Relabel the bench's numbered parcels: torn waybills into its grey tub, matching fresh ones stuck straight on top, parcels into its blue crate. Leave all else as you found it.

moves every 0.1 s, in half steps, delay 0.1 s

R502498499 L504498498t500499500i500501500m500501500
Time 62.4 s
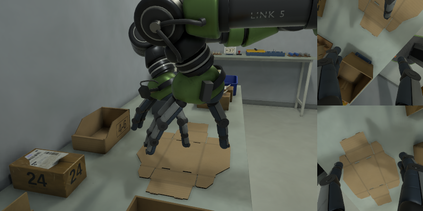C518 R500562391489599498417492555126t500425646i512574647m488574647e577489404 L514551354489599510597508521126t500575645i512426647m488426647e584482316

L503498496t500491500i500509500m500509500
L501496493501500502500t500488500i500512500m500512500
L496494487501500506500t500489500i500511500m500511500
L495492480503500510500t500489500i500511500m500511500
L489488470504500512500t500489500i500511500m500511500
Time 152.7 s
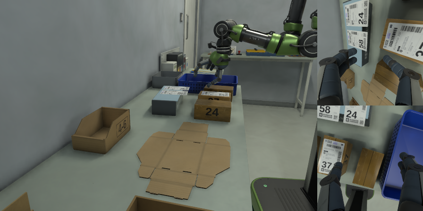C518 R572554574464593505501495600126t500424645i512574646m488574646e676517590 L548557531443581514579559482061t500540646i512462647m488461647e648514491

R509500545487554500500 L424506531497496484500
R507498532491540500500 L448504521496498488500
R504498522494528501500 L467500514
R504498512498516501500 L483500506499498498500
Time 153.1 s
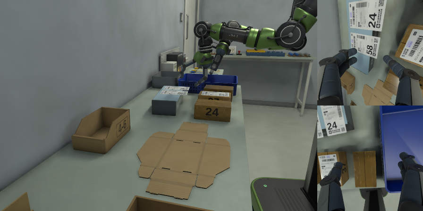C518 R573554581467594508531502595126t500424645i512574646m488574646e682517590 L535558537450586511584551483061t500540646i512462647m488461647e629506499

hold
L500498500
hold
hold
hold
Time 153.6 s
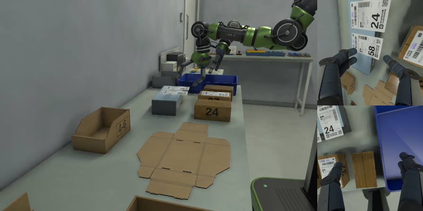C518 R573554582467594510535503593126t500424645i512574646m488574646e683517590 L534558537451586510585550483061t500540646i512462647m488461647e626504500

L500522500t500496500i500504500m500504500
L497544499t500495500i500505500m500505500
L496562500499502498500t500495500i500505500m500505500
L496564500t500495500i500505500m500505500
L496556500t500495500i500505500m500505500
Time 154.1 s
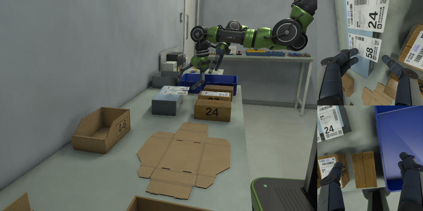C518 R573554582467594510535503594126t500424645i512574646m488574646e683517590 L533564537451586510585550483053t500536646i512466647m488465647e625504500

L491544500t500495500i500506500m500505500
L481526503t500494500i500506500m500505500
L473514504t500494500i500506500m500505500
L474502506t500494500i500506500m500505500
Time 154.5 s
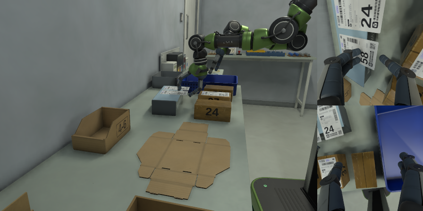C518 R573554582467594510535503594126t500424645i512574646m488574646e683517590 L531573538451587510585550482041t500530646i512472647m488471647e622502501

L478492504t500494500i500506500m500505500
L488482504t500494500i500506500m500505500
L498476501t500494500i500506500m500505500
L504476498t500494500i500506500m500505500
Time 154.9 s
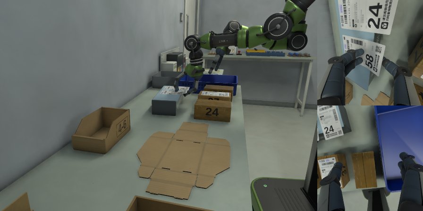C518 R573554582467594510535503594126t500424645i512574646m488574646e683517590 L527572539451587510585550482028t500522646i512479647m488477647e618498503

L504480498t500494500i500506500m500505500
L504484498t500494500i500506500m500505500
L502486499t500494500i500506500m500505500
L502488499t500494500i500506500m500505500
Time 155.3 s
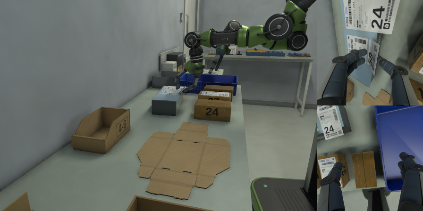C518 R573554582467594510535503594126t500424645i512574646m488574646e683517590 L527569538451587510585550482014t500515646i512485647m488482647e618499503

Lt500494500i500506500m500505500
Lt500494500i500506500m500505500
L502496499i500505500m500506500
L502490499i500502499m500506499
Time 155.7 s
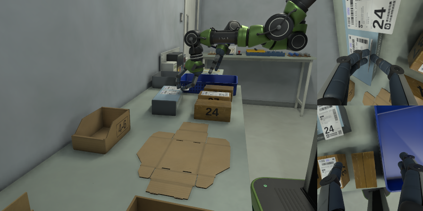C518 R573554582467594510535503594126t500424645i512574646m488574646e683517590 L527568538451587510585550482001t500508646i512492647m488488647e618499503

L500484500t500498499m500506500
L498472501t500493496i500507497m500503498
L496460500501500502500t500483491i500515494m500510495
L490440503503500510500t500474484i500522489m500518490
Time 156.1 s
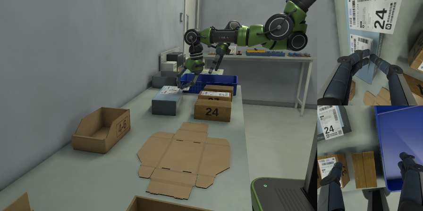C518 R573554582467594510535503594126t500424645i512574646m488574646e683517590 L527566539451587510585550482000t500507646i512493647m488492647e618499503

L486424503504500518500t500473482i500524487m500520489
L484414503504500527500t500474483
L483410502505500529500
L489420501506500530500t500475484
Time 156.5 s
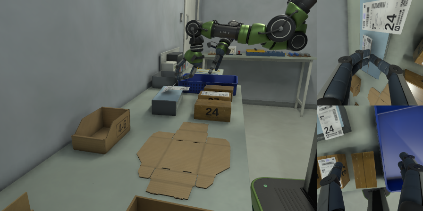C518 R573554582467594510535503594126t500424645i512574646m488574646e683517590 L524554539444582512580557483000t500505644i512494647m488493646e621501502

L491432500507500528500
L497458499503500521500
hold
L502492499
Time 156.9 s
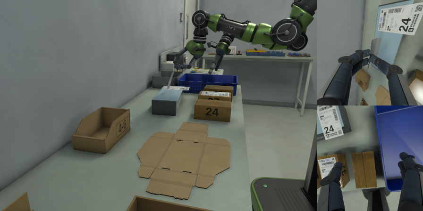C518 R573554582467594510535503594126t500424645i512574646m488574646e683517590 L522542540432572515570569485000t500505644i512494647m488493646e626504500

hold
hold
hold
R502500508501494502500 L514500506501500502500
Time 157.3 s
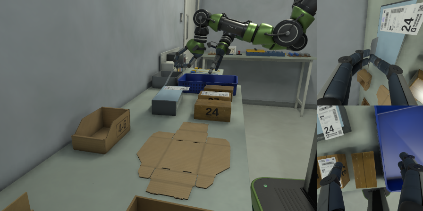C518 R573554582467594510535503594126t500424645i512574646m488574646e683517590 L522541540431571514569571485000t500505644i512494647m488493646e626505500

R503504519504484500500 L529500514
R504510540509470500500 L556502528503502505500
R505512560513458500500 L579502539504504507500
R505516573515446499500 L607506554503508510500
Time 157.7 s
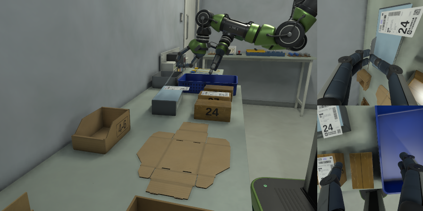C518 R573555585466594509528501596126t500424645i512574646m488574646e682517591 L526542542430570515568572486000t500505644i512494647m488493646e630506500

R505518582517440498500 L628506566504508512500
R505518582517440498500 L643506572504510512500
R504516576518444500500 L646506575504510513500
R502514559513454500500 L646506575504510513500
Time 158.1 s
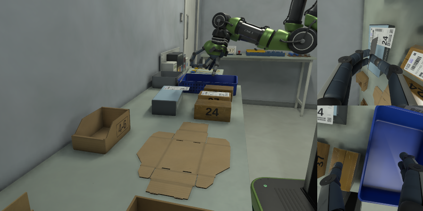C518 R573558598464593506496492600126t500424645i512574646m488574646e676517592 L545543552427565519563576484000t500505644i512494647m488493646e645513497

R502508541511466499500 L643506572504508513500
R503504523 L630506565504508512500
L611504554504508509500
L583504542504506507500
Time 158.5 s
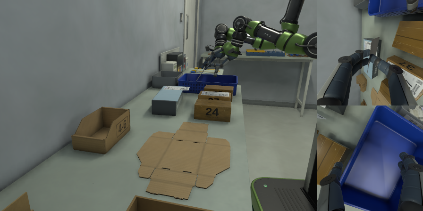C518 R574560607462593504473485595126t500424645i512574646m488574646e671517594 L569544565423559524556581482000t500505644i512494647m488493646e659516493

L556502528
L532502515501502502500
hold
Lt500476485m500520489
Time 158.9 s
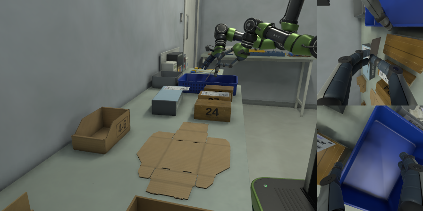C518 R574560607463593504473485595126t500424645i512574646m488574646e671516595 L580544571422556527553583482000t500505644i512494647m488493646e663517490

hold
hold
hold
hold
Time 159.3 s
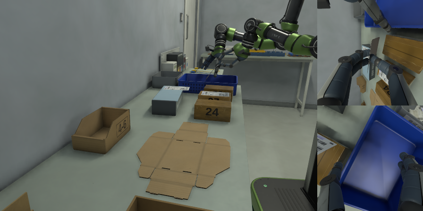C518 R574560607463593504473485595126t500424645i512574646m488574646e671516595 L581544571422556527553583482000t500505645i512494647m488493646e663517490

L503498496
hold
hold
L501498497
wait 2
L499518498
L499538498
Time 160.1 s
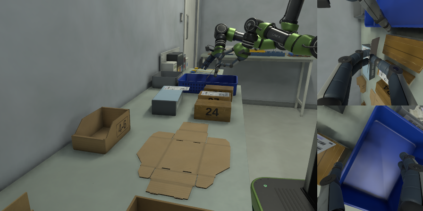C518 R574560607463593504473485595126t500424645i512574646m488574646e671516595 L581544571422556527553583482000t500505645i512494647m488493646e664517490

L506554495498500496500
L514554493496500491500
L528554489494500483500
L536550487492500475500
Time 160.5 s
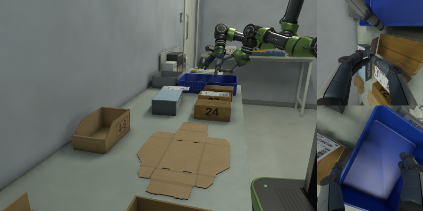C518 R574560607463593504473485595126t500424645i512574646m488574646e671516595 L582553571423559526555581481000t500505645i512494647m488493646e664517489

L538548486492500475500
L532546489492500475500
L526544489492500479500
L520538490494500483500
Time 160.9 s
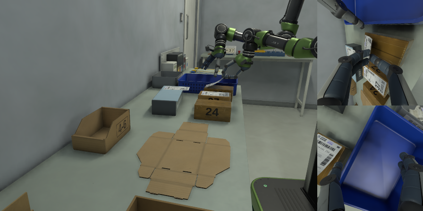C518 R574560607463593504473485595126t500424645i512574646m488574646e671516595 L588561569432570523566571477000t500505645i512494647m488493646e664517489

L514534493496500487500
L509528496497500490500
L505518497498500492500
L504508498
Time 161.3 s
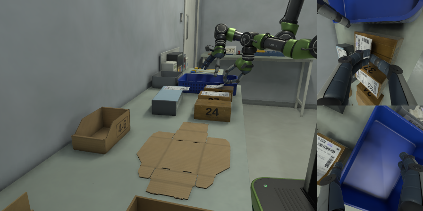C518 R574560607463593504473485595126t500424645i512574646m488574646e671516595 L590567568438576521572565476000t500505645i512494647m488493646e663517490

hold
hold
hold
R483506466503498501500 L502498499500502500500t500482490i500519490m500516492
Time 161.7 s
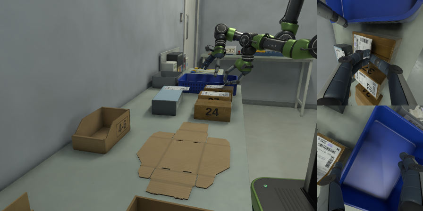C518 R574560607463593504473485595126t500424645i512574646m488574646e671516595 L590568568439577521573564475000t500505645i512494647m488493646e662517491

R465516433 L502500499t500494497i500507497m500506497
R455530413 L502504499t500501500i500499500m500499500
R460542419 L499506498t500502500i500498500m500498500
R475556445 L496498500t500503500i500497500m500496500
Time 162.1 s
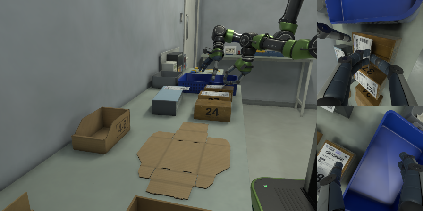C518 R568563598463593505472484595126t500424645i512574646m488574646e669516594 L590569568440577521572564475000t500506645i512493647m488492646e662517491

R490562471 L492488502t500504500i500496500m500496500
R498546492 L488480504t500514500i500488500m500488501
R504526498 L489478505t500519500i500486500m500487501
Rt500503501 L497484504t500517499
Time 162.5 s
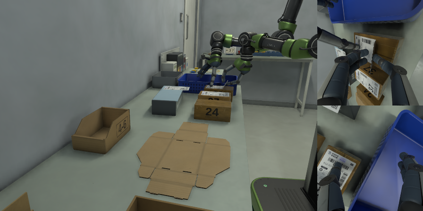C518 R565570593462593503472486595126t500423645i512574646m488574646e667516593 L589567568439577521572564475015t500517646i512486647m488485646e662516492

R504520498 L506490499501500502500t500512499m500495500
L512494496
Rt500505502 Lt500501499
L512494496t500498499
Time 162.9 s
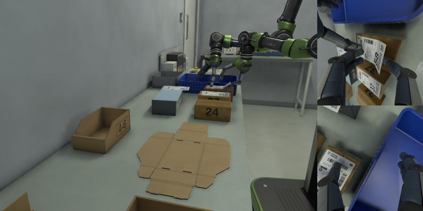C518 R565571593463593500471489595126t500421644i512574646m488574646e666516594 L588566568439576521572565475038t500532645i512477647m488477647e662516492

Rt500507503 L510494497t500497499
Lt500495499
Rt500508504 Lt500495499
Rt500509504 Lt500495500
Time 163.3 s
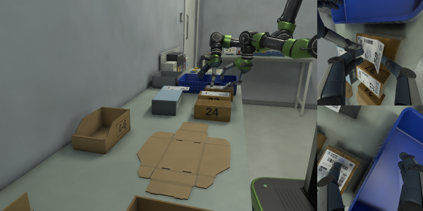C518 R565571592463593500471489595126t500421644i512574646m488574646e666516594 L589566568438576521572565475035t500529645i512477647m488477647e662516491

Rt500510504 L507496496t500495500
Rt500510504 Lt500495500
L505496497
Rt500511504 Lt500496499
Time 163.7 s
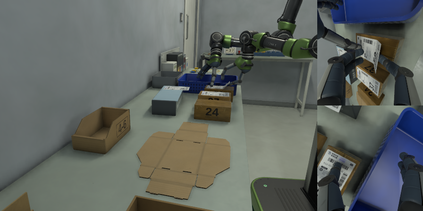C518 R566571592463593500471489595126t500422644i512574646m488574646e666516594 L590566568439576521572565475031t500525646i512477647m488477647e662516491

Rt500511505 L504496498
L505496497
Rt500512505
hold
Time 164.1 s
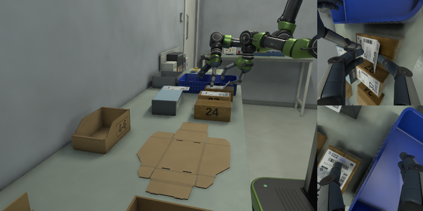C518 R566571592463593500471489595126t500423645i512574646m488574646e666516594 L590566568439576521572565475029t500524645i512477647m488477647e662516491

Rt500513505
L504496498t500499499
Rt500513505 L505496497
hold
Rt500514505
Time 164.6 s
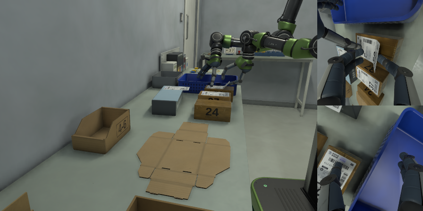C518 R566571592463593499471489595126t500423645i512574646m488574646e666516594 L590566567439576521572565475030t500524645i512477647m488477647e663517491

L504496498
L505496497t500499500
Rt500514505 L513496496
L522496491
L530498489t500500501
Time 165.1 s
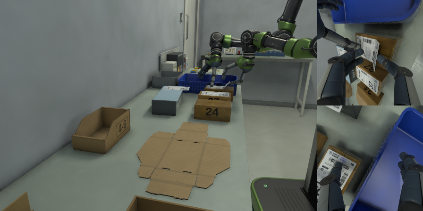C518 R566571592463593499471489595126t500424645i512574646m488574646e666516594 L591565567439576521572565475029t500523645i512477647m488477647e663517490

Rt500515504 L534500488t500501500
L538500486
L536500487
Rt500514505 L526498489
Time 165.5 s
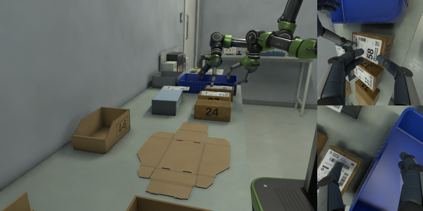C518 R566571592463593500471489595126t500425645i512574646m488574646e666516594 L597565565439576521572565475030t500524645i512477647m488477647e666517487

hold
hold
hold
hold
Rt500515506
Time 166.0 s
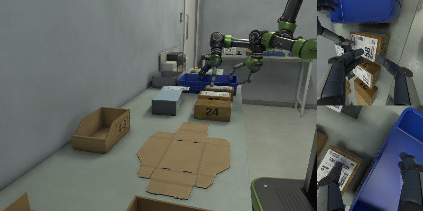C518 R566571592463593500471489595126t500424645i512574646m488574646e666516594 L600565564439576521572565475030t500524645i512477647m488477647e668517484

L498502501
L496502502
hold
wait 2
R502494504 L504486494501500502500
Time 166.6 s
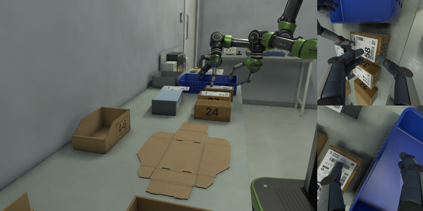C518 R566570592463593500471489595126t500425646i512574646m488574646e666516594 L600565564439576521572565475030t500524645i512477647m488477647e667517485

R507474501 L507472488502498504500
R540470487513500503500 L513460480503498505500
R573480471508496503500t500504501 L514456478501496506500
R574510470t500491496 L514458473501498506500
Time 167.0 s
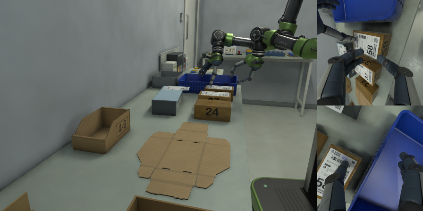C518 R568568591463593503472485595119t500438651i512574646m488574646e668516593 L600561562437575522571566476030t500524645i512477647m488477647e669517483

R548532481t500487495 L509464469501498506500
R517534494 L498472465
R504520498t500494498 L489480461502498504500
R502502499t500494498 L484486459
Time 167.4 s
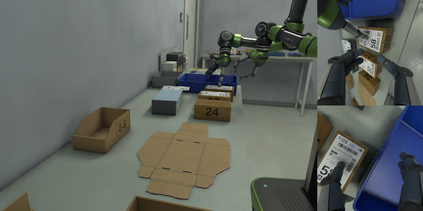C518 R576569588462592503471485594126t500429647i512574646m488574646e677517591 L601554557435573521569569477030t500524645i512477647m488477647e671517479

R509482496t500494497 L486486458502500504500
R542476486t500495498 L489486463
R574480474t500498499 L494488470
R573510477t500501500
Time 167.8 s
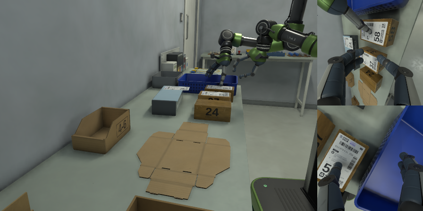C518 R579567587463593503470485594126t500423644i512574646m488574646e679517591 L598552551434572522568570478030t500524645i512477647m488477647e674517475

R545534487t500502501
R514536497 L501500497
R500518500
R500492500t500502501
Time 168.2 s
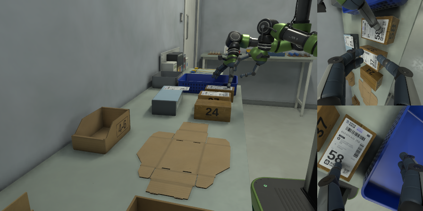C518 R587570585462592503470485594126t500423644i512574646m488574646e688517590 L599552549434571522568570478030t500524645i512477647m488477647e675517474

R501462502
R505436511t500503501
R510422524
R517430543
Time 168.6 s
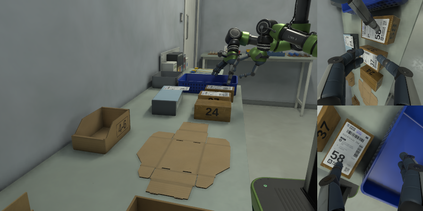C518 R587564586463593503470484594126t500425645i512574646m488574646e688517590 L598552549434572522568570478030t500524645i512477647m488477647e675517474

R519444553t500499500
R515466544t500499500
hold
R504494507
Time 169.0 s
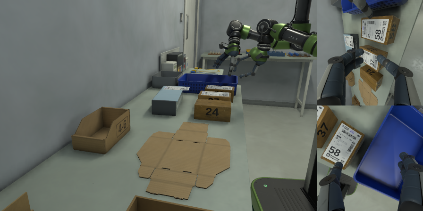C518 R589555593462593504470484594126t500425645i512574646m488574646e688517589 L598552549434572522568570478030t500524645i512477647m488477647e675517474

hold
hold
hold
hold
L504498498
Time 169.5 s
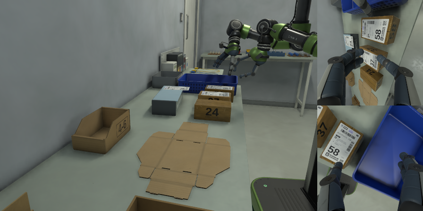C518 R589555594462593504470484594126t500425645i512574646m488574646e688517589 L598552549434572522568570478030t500524645i512477647m488477647e675517474

hold
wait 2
L490500503500498500500t500504500i500496499m500496500
L471502505499498498500t500512500i500487499m500487500
L441504511499496494500t500515500i500484500m500484500
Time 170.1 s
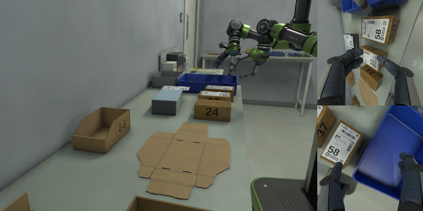C518 R589555594462593504470484594126t500425645i512574646m488574646e688517589 L598552549434572521568570478034t500526645i512475647m488475647e675517474

R502500499 L416508515497496490500i500488500m500488500
L384510522496494487500
L361514526495492485500
L344514528496492482500
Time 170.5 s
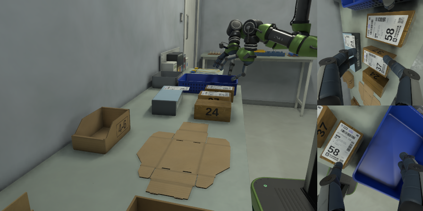C518 R589555594462593504470484594126t500425645i512574646m488574646e688517589 L582554552437576519573565479061t500539645i512462647m488462647e667517484

L342514527496490482500
L348512526496492482500
L359510522497492484500
L383508520496494487500
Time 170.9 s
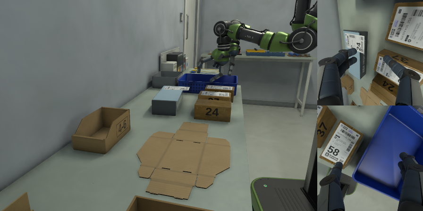C518 R589555594462593504470484594126t500425645i512574646m488574646e688517589 L556557557445583513580556481061t500540645i512461647m488461647e644512500

L407506515497494490500
L438504510
L460502504500498496500
L481500503
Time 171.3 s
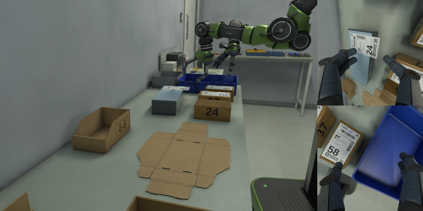C518 R589555594462593504470484594126t500425645i512574646m488574646e688517589 L540558560450586510584551483061t500540645i512461647m488461647e627502509

hold
hold
hold
L499522498t500496500i500504500m500504500
L495544498t500495500i500505500m500505500
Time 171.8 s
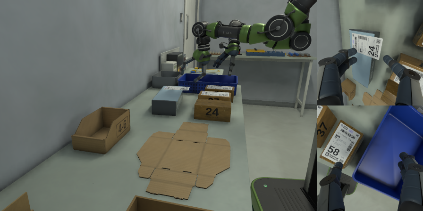C518 R589555594462593504470484594126t500425645i512574646m488574646e688517589 L539558560451586510585550483061t500540645i512461647m488461647e624500510

L495564498t500495500i500505500m500505500
L493566499t500495500i500505500m500505500
L495558498t500495500i500505500m500505500
L491544500t500495500i500505500m500505500
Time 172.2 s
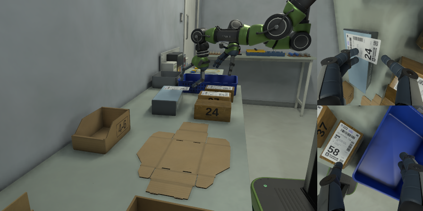C518 R589555594462593504470484594126t500425645i512574646m488574646e688517589 L537567560451586510585550483051t500534645i512466647m488466647e622499511

L483526502t500495500i500505500m500505500
L473512504t500495500i500505500m500505500
L473500504t500495500i500505500m500505500
L478492504t500495500i500505500m500505500
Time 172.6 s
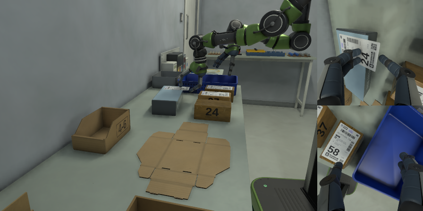C518 R589555594462593504470484594126t500425645i512574646m488574646e688517589 L534573560451586510585550483039t500528645i512472647m488472647e618495513

L489482501t500495500i500505500m500505500
L499478498t500495500i500505500m500505500
L504474498t500495500i500505500m500505500
L504480498t500495500i500505500m500505500
